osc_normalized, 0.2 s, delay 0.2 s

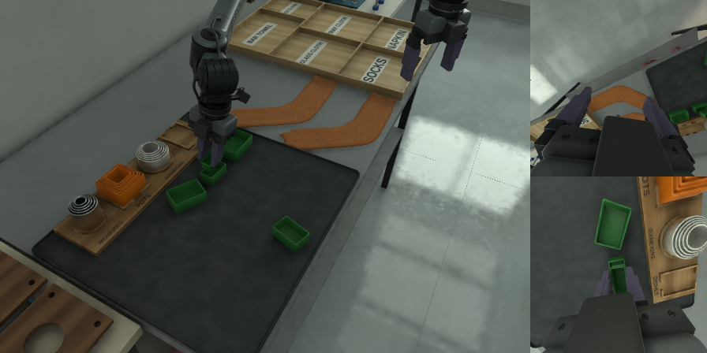R 272 -499 82, -2 -17 -99, -81 -58 12, 27. L 390 -38 271, 0 0 -100, 0 -100 0, 94. Base. Camera 992 -665 744, -65 28 -71, 39 92 0

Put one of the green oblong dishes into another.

[0.005, 0.016, -0.015, -0.117, 0.026, 0.009, 0.60, 0.000, 0.000, 0.000, 0.000, 0.000, 0.000, -1.00, 0.000, 0.000, 0.000]
